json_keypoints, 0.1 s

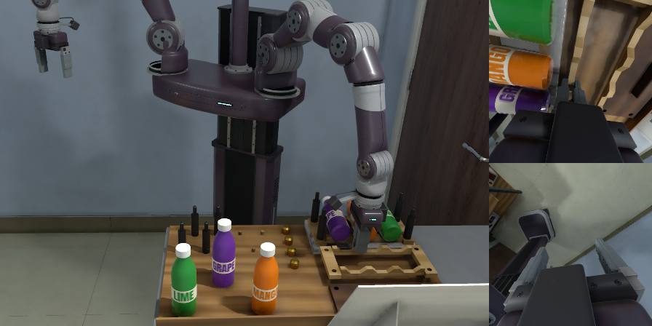R 214 -512 317, 0 0 -100, 0 -100 0, 94. L 271 525 57, 0 0 -100, 86 51 0, 11. Base. Camera 1273 692 752, -80 -40 -44, -46 89 4
{"right": {"points": [213.7, -511.7, 437.0, 213.5, -454.7, 317.0, 213.5, -568.7, 316.9]}, "left": {"points": [271.2, 525.6, 177.2, 284.4, 533.1, 57.1, 257.7, 517.1, 57.2]}, "base": [0.0, 0.0, 0.000]}

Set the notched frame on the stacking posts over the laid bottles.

{"right": {"points": [213.5, -512.0, 436.9, 213.4, -454.9, 317.0, 213.4, -568.9, 316.8]}, "left": {"points": [272.5, 526.4, 182.6, 280.9, 531.0, 62.5, 263.7, 520.7, 62.6]}, "base": [-0.1, 0.0, 0.000]}
